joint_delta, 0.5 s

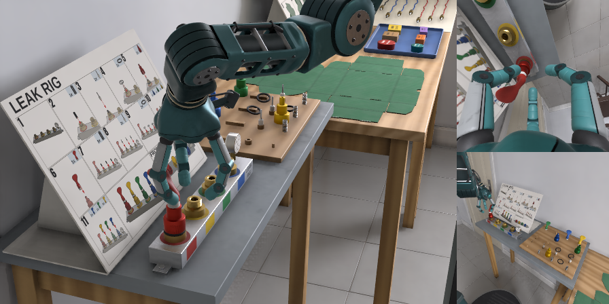R joints -46 31 67 -39 -112 -76, 431 275 112, 0 0 -100, -37 93 0, 48, tips 0 -33 152, 28 16 152, -28 16 152. Torso joints 842. Base. Camera 262 1167 605, 11 -90 -43, -99 -12 0

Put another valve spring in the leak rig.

R462452588482506418501t500500500i500500500m500500500 B500500500
